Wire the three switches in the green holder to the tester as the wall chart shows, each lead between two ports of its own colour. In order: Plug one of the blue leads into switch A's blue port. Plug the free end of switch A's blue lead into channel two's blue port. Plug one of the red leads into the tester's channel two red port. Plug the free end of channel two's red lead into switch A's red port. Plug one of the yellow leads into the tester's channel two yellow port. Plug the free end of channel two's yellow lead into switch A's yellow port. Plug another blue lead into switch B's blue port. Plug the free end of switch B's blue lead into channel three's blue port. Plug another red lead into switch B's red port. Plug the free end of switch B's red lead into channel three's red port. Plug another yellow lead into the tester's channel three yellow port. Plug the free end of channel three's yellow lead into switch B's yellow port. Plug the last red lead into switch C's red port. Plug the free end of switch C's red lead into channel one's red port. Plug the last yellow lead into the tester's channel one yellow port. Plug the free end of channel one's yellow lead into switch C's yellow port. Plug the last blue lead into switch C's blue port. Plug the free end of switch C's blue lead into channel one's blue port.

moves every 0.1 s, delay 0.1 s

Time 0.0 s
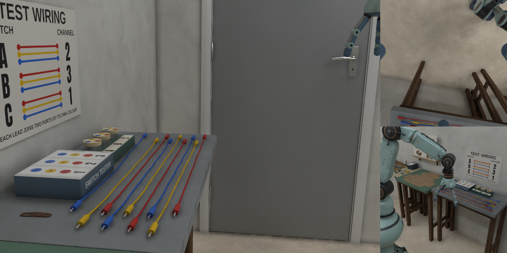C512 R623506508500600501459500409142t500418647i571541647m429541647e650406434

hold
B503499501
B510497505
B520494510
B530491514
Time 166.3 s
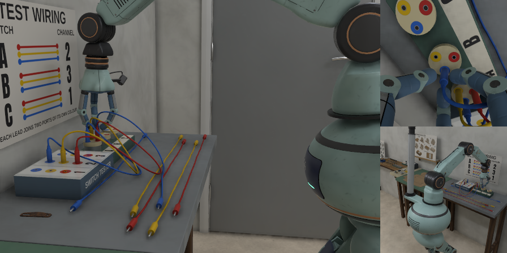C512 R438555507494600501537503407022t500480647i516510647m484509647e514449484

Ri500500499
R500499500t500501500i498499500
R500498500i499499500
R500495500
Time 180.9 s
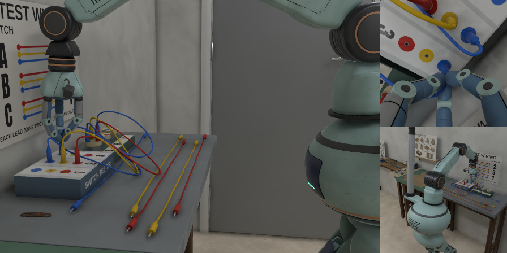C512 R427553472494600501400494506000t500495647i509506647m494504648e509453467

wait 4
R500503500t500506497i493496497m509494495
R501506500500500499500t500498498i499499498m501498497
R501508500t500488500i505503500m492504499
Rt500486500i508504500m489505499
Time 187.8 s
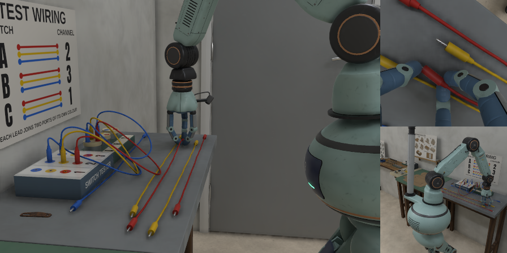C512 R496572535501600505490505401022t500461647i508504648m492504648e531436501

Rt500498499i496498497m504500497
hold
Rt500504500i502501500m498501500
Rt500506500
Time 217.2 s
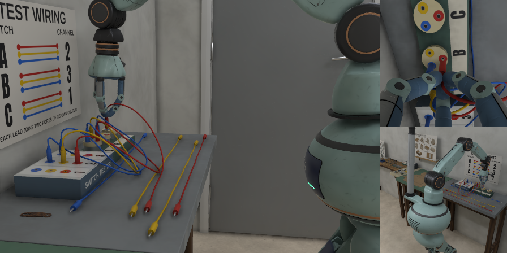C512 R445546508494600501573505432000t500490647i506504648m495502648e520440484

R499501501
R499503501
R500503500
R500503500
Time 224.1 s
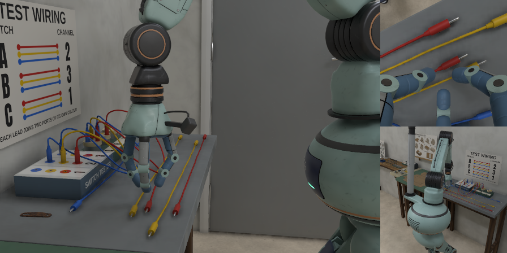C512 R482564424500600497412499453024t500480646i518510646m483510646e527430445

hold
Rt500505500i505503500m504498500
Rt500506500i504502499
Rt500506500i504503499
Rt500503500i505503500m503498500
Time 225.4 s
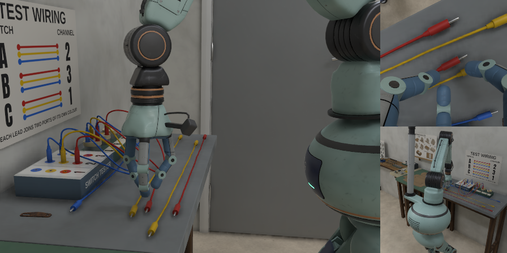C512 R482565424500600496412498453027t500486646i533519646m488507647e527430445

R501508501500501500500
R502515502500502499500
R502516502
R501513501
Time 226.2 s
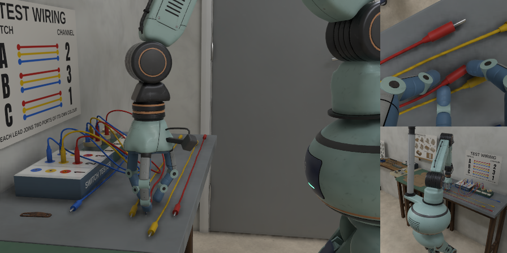C512 R483572425501600496411499455028t500486646i534520646m488507647e523434444

R500501500
Ri499501501
Ri498500501
Rt500506500i498499500m504498500
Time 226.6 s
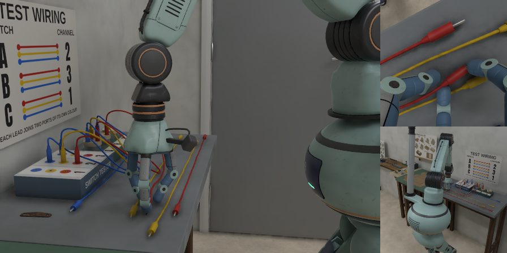C512 R483572425500600496411499455029t500486646i535520647m488507647e523435444

Ri497498500
Ri497498499m504498500
Ri497497499m503498500
Rt500502499i497497498m504497499
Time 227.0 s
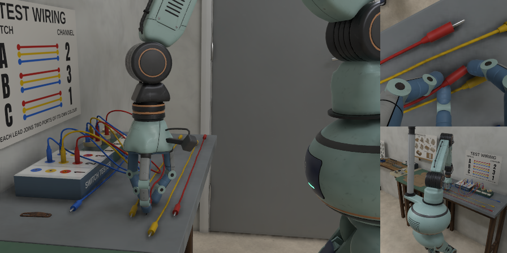C512 R483572425500600496411499455024t500491647i535520647m491506647e523434444

Rt500503499
Rt500504499m505496499
Ri497498500m506495498
Rt500505498m506495497
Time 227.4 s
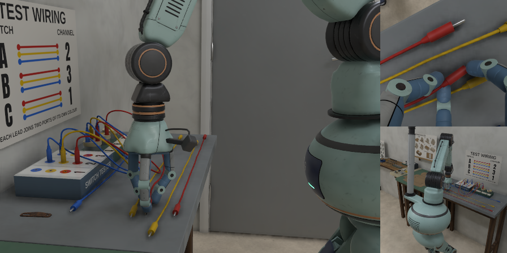C512 R483572425501600496411499455022t500492647i534519646m492505648e523435444

Rt500504498i497499502m505495497
hold
hold
Rt500500499i500501499m499500499
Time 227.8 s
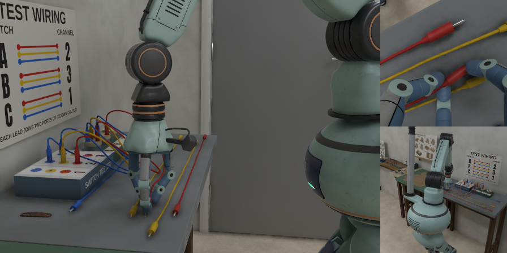C512 R483572425500600496411499455021t500492647i534519647m493504648e523434444

R500502500500500500500m499500498
R501501500493500500500i501501498m498501498
R501499500484500501500t500501499m500500498
R500497502479500501500m502499498
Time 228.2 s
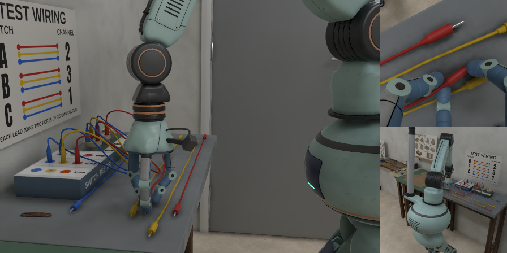C512 R483572424501600492411497455023t500492646i534520646m491505647e523434446

R500497503477500501500i500500501m502499500
R500500500500500500500t500500501
Ri499499501
hold
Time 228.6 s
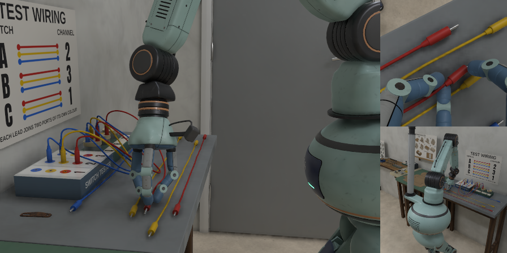C512 R484572425501596473411488456022t500492646i535521646m492505646e522434452

hold
hold
hold
hold
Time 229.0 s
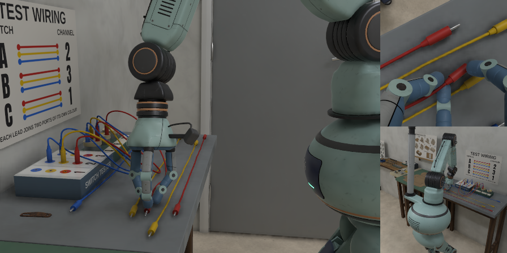C512 R484572424500597477411490456022t500492647i534520646m492505646e523434450

R500499501490500500500
R499498502480500501500
R497498504476500502500
R497498503473500502500
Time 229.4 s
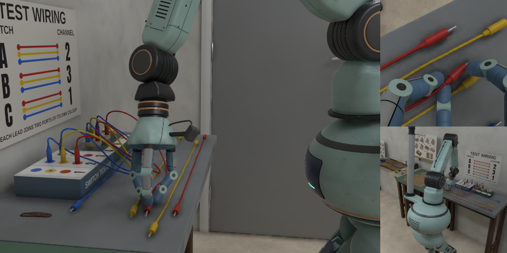C512 R484571424500593464411483458021t500492647i534520646m492505646e521435455

R498498502469500502500
R498499502467500503500
R499500503467501502500
R499500503477501501500
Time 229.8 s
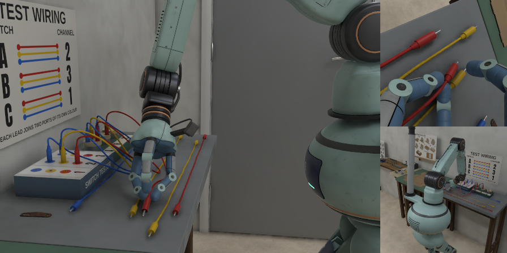C512 R483570424497570429412465469021t500492647i534520646m492505646e514444467

R500500502490500501500
R501500500497500501500
hold
hold
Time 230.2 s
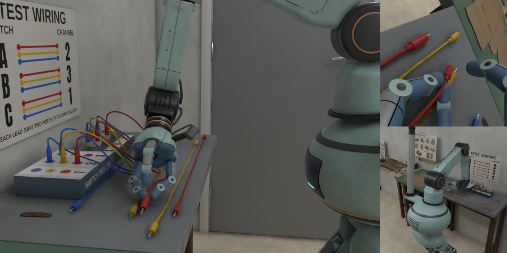C512 R482569424496554416412458477021t500492647i534520646m492505646e510453473

hold
Ri491495501
R500500500i493496502
Ri493496502
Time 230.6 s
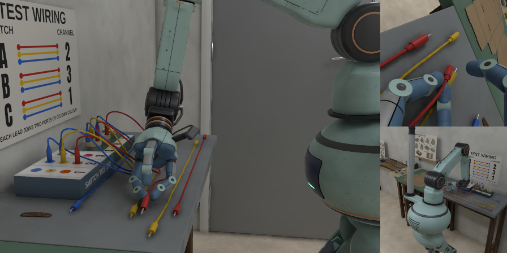C512 R483569424496554416412458478021t500492647i533519647m492505646e510453474

Ri492495501
Ri491495500
Ri490494499
Ri489494498
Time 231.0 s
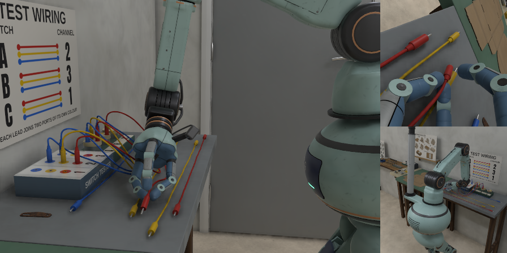C512 R483569424496554416412458478013t500492647i523513649m492505646e510453474

hold
Ri495497499
hold
hold
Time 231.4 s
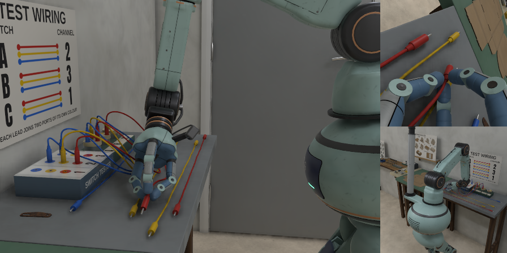C512 R483569424496554416412458478005t500492647i512507647m492505646e510453474

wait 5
R500489500503501499500t500506500i495497500m504497500
R500475500506503498500
R498461501511506497500t500506499m504497500
R494452504515508496500t500506497i494497497m506496497
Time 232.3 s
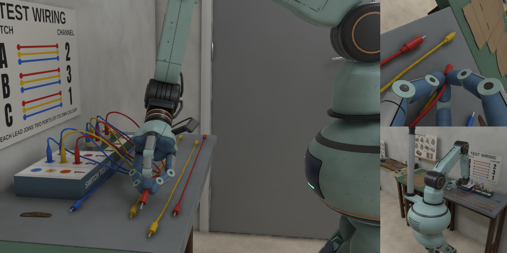C512 R482564424495557418411460478002t500494648i510506648m493504648e513446472

R490443509519509495500t500510495i490494494m510494494
R486438513523511493500
R478440521526513492500
R470447529527514493500
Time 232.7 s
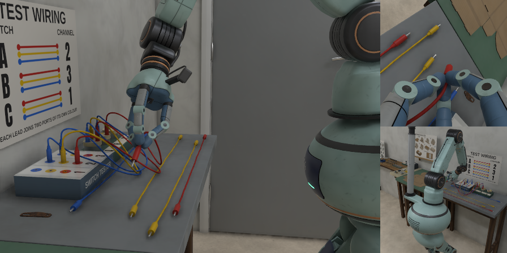C512 R479545427490574434406470480000t500495648i509505647m494504648e535422466

R463460538525513493500
R459472544523512494500
R457488549521511494500
R456502550519510495500
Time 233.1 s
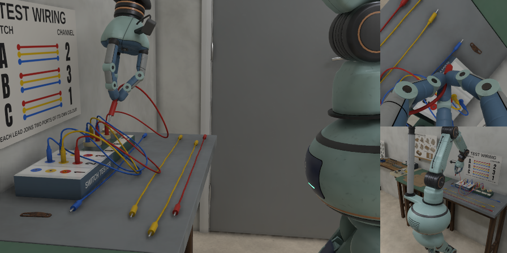C512 R464524444490595471401487493000t500495648i509506647m494504648e543416463

R457519548517508495500
R462534541514507496500
R473543529510505498500
R486544516506502499500
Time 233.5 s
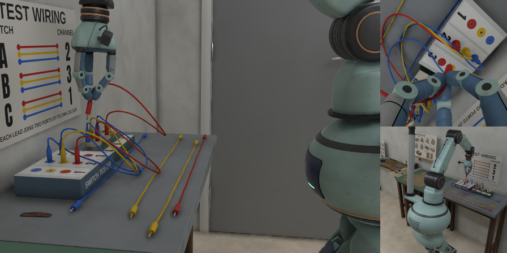C512 R449528463494600493400494502000t500495648i509506647m494504648e528428465

R495537506
R499528501
R500515500
hold
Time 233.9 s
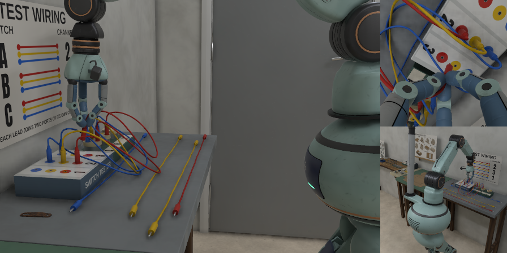C512 R443545469496600500400496505000t500495648i509506647m494504648e519437466

hold
hold
hold
R506503503
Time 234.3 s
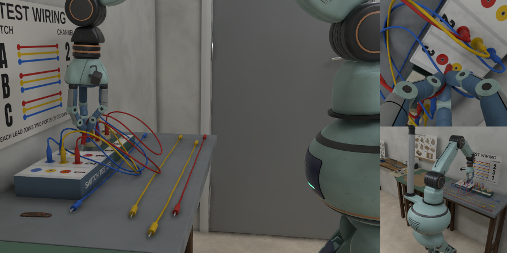C512 R443546469496600501400495505000t500495648i509506647m494504648e519437466

R511505505
R508506504
R503505501
hold
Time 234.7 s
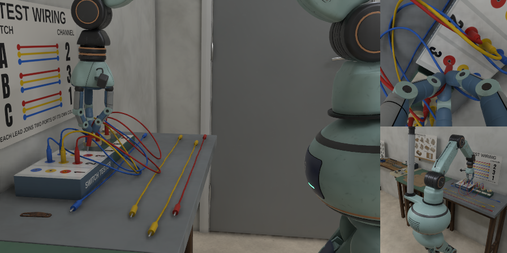C512 R446548470495600501400495505000t500495648i509506647m494504648e520436467

R500501500
hold
hold
hold
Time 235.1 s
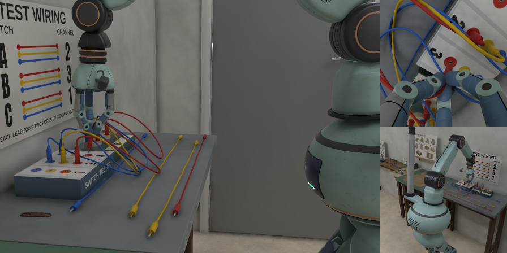C512 R446549470496600501400496505000t500495648i509506647m494504648e520436467

R500502500
R501504501
R500504501
R499503500
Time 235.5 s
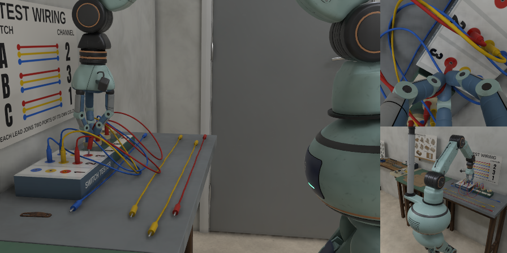C512 R446550470496600501400496505000t500495648i509506647m494504648e520437467

R499502500
R499502500
R498502500
R497503498
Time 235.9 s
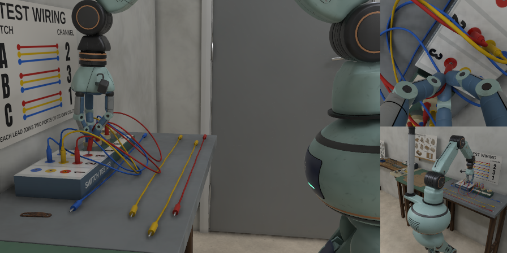C512 R446551470496600501400495505000t500495648i509506647m494504648e519437467

R496504497
R496505497
R496507498
R497509498
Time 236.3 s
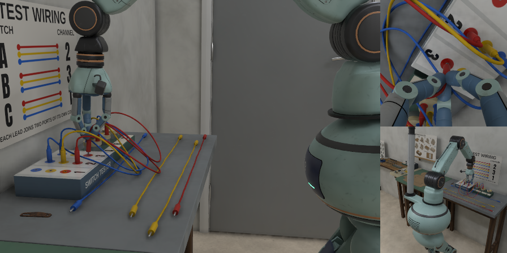C512 R444551470495600501400495505000t500495648i509506647m494504648e518439466

R498511499
R498513499
R499512499
hold
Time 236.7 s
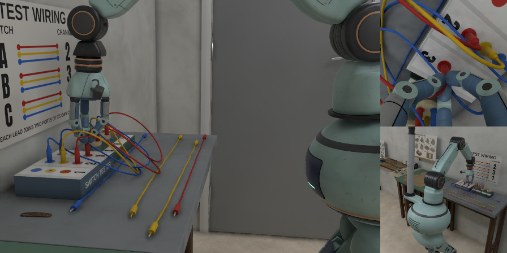C512 R443554469495600501400495505000t500496648i509506647m494505647e516441466

hold
R499501500500500500500i490493495m511493494
Rt500510495i489493494m512492493
Rt500508496i491494496m509493495
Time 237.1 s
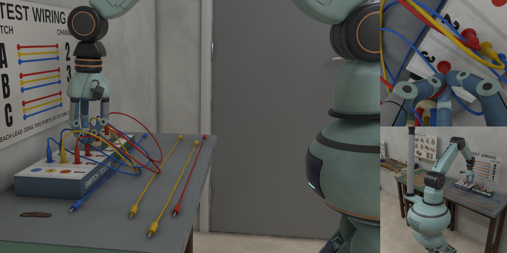C512 R443553469495600501400495505000t500496648i509506647m494505647e517440466

hold
R500500500
Ri491495495
hold
